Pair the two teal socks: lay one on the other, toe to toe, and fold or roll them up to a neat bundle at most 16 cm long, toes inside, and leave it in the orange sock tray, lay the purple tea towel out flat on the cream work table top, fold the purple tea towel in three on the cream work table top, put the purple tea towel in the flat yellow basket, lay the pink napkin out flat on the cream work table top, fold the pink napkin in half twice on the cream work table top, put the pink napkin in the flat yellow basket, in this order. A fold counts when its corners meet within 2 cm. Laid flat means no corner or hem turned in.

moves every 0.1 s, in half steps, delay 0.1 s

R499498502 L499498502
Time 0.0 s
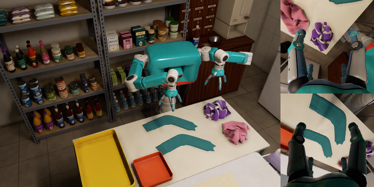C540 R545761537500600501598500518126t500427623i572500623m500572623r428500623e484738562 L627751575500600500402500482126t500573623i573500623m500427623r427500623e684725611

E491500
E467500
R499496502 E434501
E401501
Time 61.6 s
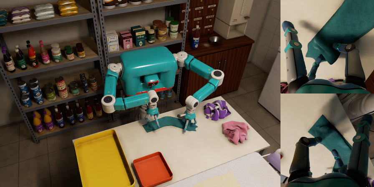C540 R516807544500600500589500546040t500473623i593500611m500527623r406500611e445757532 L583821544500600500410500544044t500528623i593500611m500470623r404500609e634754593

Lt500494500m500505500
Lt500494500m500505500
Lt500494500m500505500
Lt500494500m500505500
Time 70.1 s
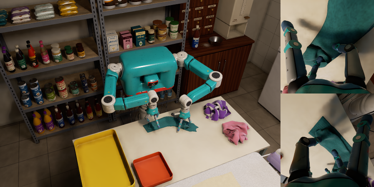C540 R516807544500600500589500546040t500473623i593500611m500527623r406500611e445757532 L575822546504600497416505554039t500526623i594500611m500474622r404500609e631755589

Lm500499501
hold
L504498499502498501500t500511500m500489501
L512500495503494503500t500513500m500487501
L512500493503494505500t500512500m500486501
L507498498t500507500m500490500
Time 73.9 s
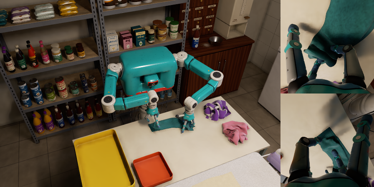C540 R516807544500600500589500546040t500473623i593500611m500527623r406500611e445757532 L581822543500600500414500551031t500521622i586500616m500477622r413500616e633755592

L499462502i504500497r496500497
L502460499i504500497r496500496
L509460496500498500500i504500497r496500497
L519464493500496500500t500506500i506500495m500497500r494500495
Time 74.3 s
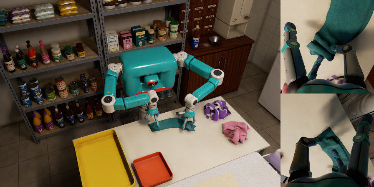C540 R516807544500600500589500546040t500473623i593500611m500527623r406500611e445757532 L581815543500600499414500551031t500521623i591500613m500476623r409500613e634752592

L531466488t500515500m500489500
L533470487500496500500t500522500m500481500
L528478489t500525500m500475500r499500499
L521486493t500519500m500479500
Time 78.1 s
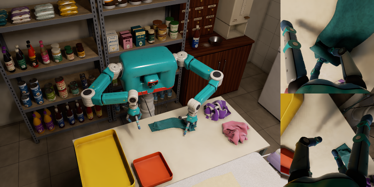C540 R484796532500600500592500539040t500473623i593500611m500527623r406500611e412749539 L586822538500600500416500555007t500510624i594500610m500490624r404500608e633754592

L499498502t500496499m500508499
L499490504t500492496i501500499m500512494r501500501
L497480503t500485492i499500501m500521487r502500502
L494468505t500479487i496500503m500528479r505500504
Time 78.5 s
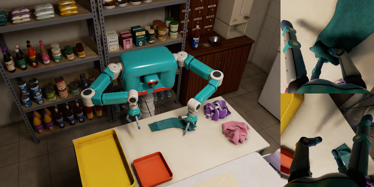C540 R484796532500600500592500539040t500473623i593500611m500527623r406500611e412749539 L586821539500600500416500555003t500509624i594500610m500492625r404500609e633754592

L490458505i494500505r505500504
L488454507500496500500i494500504m500527480r505500504
L485456508500492500500i495500504r505500504
L481458507500488500500i495500504r506500504
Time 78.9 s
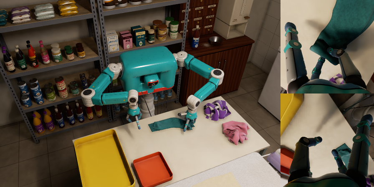C540 R484796532500600500592500539040t500473623i593500611m500527623r406500611e412749539 L584814540500600500416500554002t500508624i589500615m500492624r409500613e633750591

L477460508501486498500i495500503r506500504
L472464509500486500500i498500501r506500504
L472466511500486500500i498500501r506500503
L476472510500488500500i497500502r506500503
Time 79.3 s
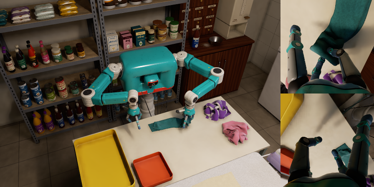C540 R484796532500600500592500539040t500473623i593500611m500527623r406500611e412749539 L578806541500600500410500544002t500508624i583500618m500492624r416500618e632746590

L481478507500490500500i496500502r506500503
L490488505i497500501
Lr504500502
Li498500501
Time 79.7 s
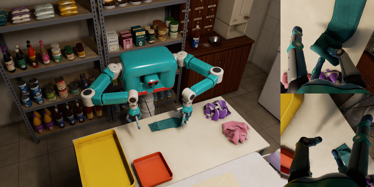C540 R484796532500600500592500539040t500473623i593500611m500527623r406500611e412749539 L575803543500600500408500539002t500508624i579500620m500492624r424500621e631745589

Li496500502
hold
L499496502
L496492505500496500500
L491488508500492500500
L487484511500486500500
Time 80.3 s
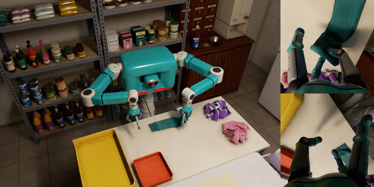C540 R484796532500600500592500539040t500473623i593500611m500527623r406500611e412749539 L575802543500600500407500537002t500508624i576500622m500492624r425500622e631745589

L482482513500484500500
L480482513500482500500
L480484513500482500500
L480486511500482500500
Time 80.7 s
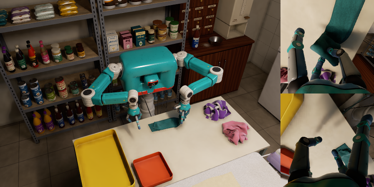C540 R484796532500600500592500539040t500473623i593500611m500527623r406500611e412749539 L570799546500600500403500524002t500508624i576500622m500492624r425500622e629743588

L478486510500480500500
L476488510500480500500
L474490509500482500500
L474492509500482500500
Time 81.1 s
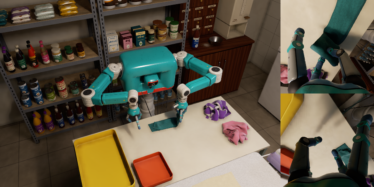C540 R484796532500600500592500539040t500473623i593500611m500527623r406500611e412749539 L566797547500600500401500510002t500508624i576500622m500492624r425500622e627742586

L475494507500482500500
L476494505499482498500
L474496505499482496500
L472498504502482494500
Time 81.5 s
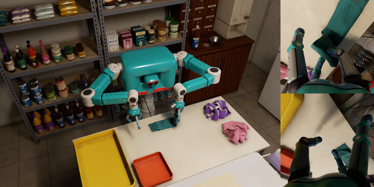C540 R484796532500600500592500539040t500473623i593500611m500527623r406500611e412749539 L561797549501600500400501498002t500508624i576500622m500492624r425500622e624741584

L472500504502484492500
L470504502502484492500
L466506501500484492500
L465508500500484492500
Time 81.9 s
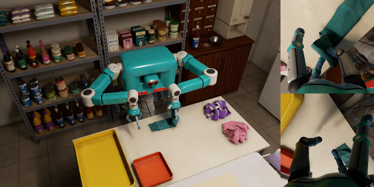C540 R484796532500600500592500539040t500473623i593500611m500527623r406500611e412749539 L554798549507600502402508484002t500508624i576500622m500492624r425500622e615741578

L465510500501484490500
L465512498503484490500
L466512496502484492500
L466514496502486492500
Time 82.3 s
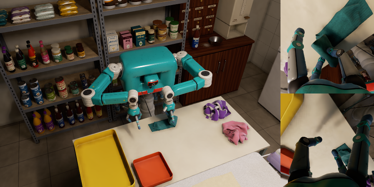C540 R484796532500600500592500539040t500473623i593500611m500527623r406500611e412749539 L546801548514599505405515473001t500508624i576500622m500492624r425500622e605742574

L468516497501488490500
L468520495502490486500
L467524492504490487500
L466528494506492487500
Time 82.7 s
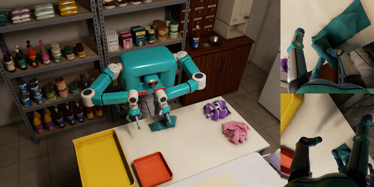C540 R484796532500600500592500539040t500473623i593500611m500527623r406500611e412749539 L539807547522597509409524465001t500507624i576500622m500492624r425500622e593745571

L466532494504492485500
L466534494504494487500
L470534496503494488500
L478528496503494490500
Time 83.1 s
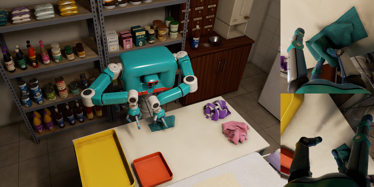C540 R484796532500600500592500539040t500473623i593500611m500527623r406500611e412749539 L533813546530594513414533462001t500507624i576500622m500492624r425500622e582748569

L484518497502496492500
L492506500
hold
L500496500
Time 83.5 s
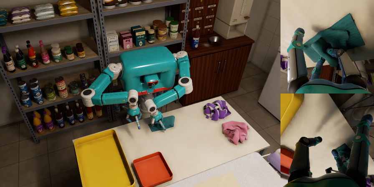C540 R484796532500600500592500539040t500473623i593500611m500527623r406500611e412749539 L531817545534593516416538461001t500507624i576500622m500492624r425500622e575751570

hold
hold
L496502501
L494506498
hold
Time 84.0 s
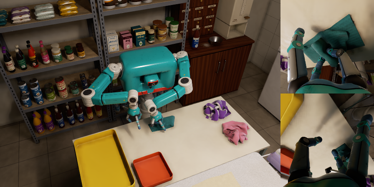C540 R484796532500600500592500539040t500473623i593500611m500527623r406500611e412749539 L530818545534593516416538461001t500507624i576500622m500492624r425500622e574751570

hold
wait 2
Lt500487491i504500498m500520485r496500498
Lt500501496i512500493m500503494r489500494
Lt500514499i514500492m500488498r484500491
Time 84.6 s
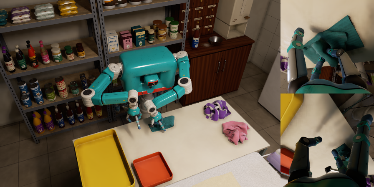C540 R484796532500600500592500539040t500473623i593500611m500527623r406500611e412749539 L530818545534593516416538461002t500507623i577500621m500492624r423500621e573752570

Lt500516500i514500491m500484499r487500492
Lt500516501i511500492m500483501r489500492
Lt500506501i507500494m500491501r495500496
Lm500497501
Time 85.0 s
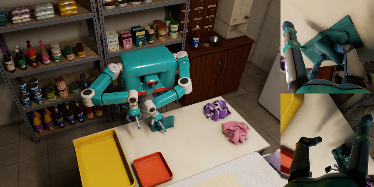C540 R484796532500600500592500539040t500473623i593500611m500527623r406500611e412749539 L530818545534593516416538461035t500525623i595500610m500476623r406500611e574752570

Lr497500497
Lt500495498i501500499m500507498r499500499
Lt500491496i498500501m500514495r502500502
Lt500492497i495500504m500511496r505500504
Lt500504502i503500497m500495502r497500497
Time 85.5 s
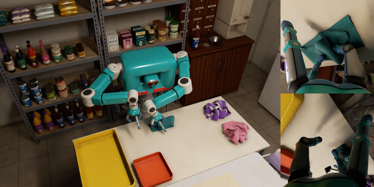C540 R484796532500600500592500539040t500473623i593500611m500527623r406500611e412749539 L530818545534593516416538461025t500520621i593500611m500481621r406500611e574752570

Li507500494r496500497
hold
Rt500501500i503500497m500498500r497500497 L498490501
Rt500506498i502500498m500491497r498500498 L492474498i502500498
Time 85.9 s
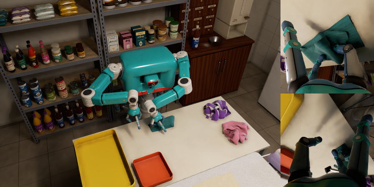C540 R484796532500600500592500539040t500473623i593500611m500527623r406500611e412749539 L530818545534593516416538461031t500523623i595500610m500478623r404500609e574752570

Rt500501500i503500497m500498500r497500498 L487458496
Rt500507498i502500498m500490497r498500499 L485446496
Rt500500501i504500497m500500501r497500497 L496442499499504504500r498500498
Rt500506498i502500498m500492497r501500500 L523448507496508513500
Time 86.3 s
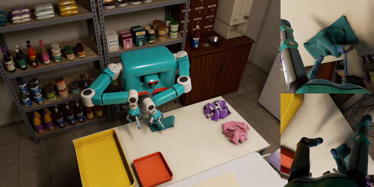C540 R484796532500600500592500539031t500477622i592500612m500521622r405500610e412749539 L527811544534593515416537461033t500524623i596500608m500477623r405500610e572748570

R503498503t500498501i503500497m500505502r498500498 L552454515494512519500
R513500504i503500497 L577460522494514521500
R524504509i502500498r497500497 L588466527494514521500
R540510514t500498501i504500496r497500497 L592474529494514521500
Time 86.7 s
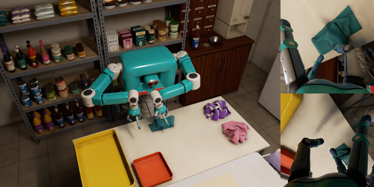C540 R485796532500600500592500539029t500478622i592500612m500521622r407500611e413749539 L537802546524597509409525467033t500524623i597500608m500477623r405500610e590742570

R553516519r497500497 L590480528495516517500
R555518520500502500500 L586486527498518514500
R553518517 L583490524499518512500
R555518518500504500500 L583492524497520510500
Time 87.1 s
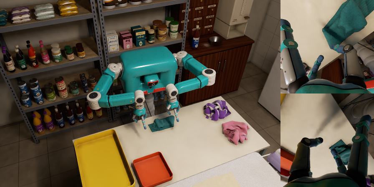C540 R495800535499600500592500539034t500476623i592500612m500523623r407500611e423752535 L556798551511599503403511478033t500524623i597500608m500477623r405500610e616740579

R559518519 L582494526497520510500
R558520521500502500500 L579496523499518510500
R553518517 L570498518500516508500
R542512514500502500500 L552498513498512506500
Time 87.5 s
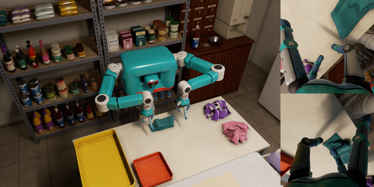C540 R509806540499600501593501537034t500476623i592500612m500524623r407500611e439757533 L576797556502600500400502493033t500524623i597500608m500477623r405500610e637741596

R526506510 L533498509499508502500
R511500505 L513498504
L502496501500500500500
hold
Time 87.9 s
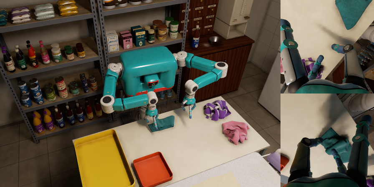C540 R514807541499600501593501536034t500476623i592500612m500524623r407500611e443758533 L582798558500600500400500499033t500524623i597500608m500477623r405500610e641741600

hold
R500506500501500498500
R500516500501500496500
R499524498502500494500
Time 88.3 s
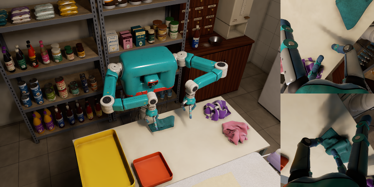C540 R515809541500600501593500536034t500476623i592500612m500524623r407500611e443758533 L582798558500600500400500498033t500524623i597500608m500477623r405500610e641741600

R499530498502500494500
R501532498502500494500
R502530501501500496500
R505530504501500496500
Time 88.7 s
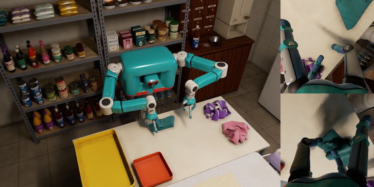C540 R515816540504600502593495536034t500476623i592500612m500524623r407500611e440763534 L582798557500600500400500498033t500524623i597500608m500477623r405500610e641741600

R508530507
R508524507501500498500
R505514504
R501504502
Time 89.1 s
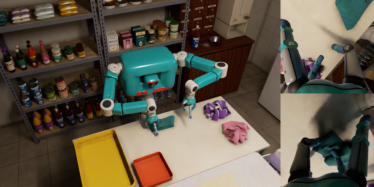C540 R516822541506600503593494536034t500476623i592500612m500524623r407500611e441767535 L582798557500600500400500498033t500524623i597500608m500477623r405500610e641741600

hold
R501498502
hold
hold
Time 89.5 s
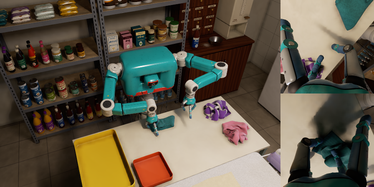C540 R517823541506600503593494536033t500476623i592500612m500523623r407500611e441768535 L582798557500600500400500498033t500524623i597500608m500477623r405500610e641741600

R499498502501500498500
R500498500501500496500m500501500
R498498499
hold
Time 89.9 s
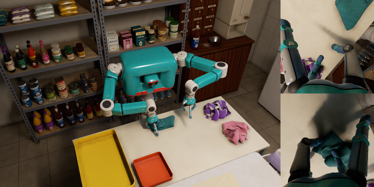C540 R517823541507600504593492536033t500476623i592500612m500523623r407500611e440768535 L582798557500600500400500498033t500524623i597500608m500477623r405500610e641741600

R499498502
hold
Rt500504500m500497500
Rt500505500m500496500
Rt500505500m500496500
Rt500505500m500495500
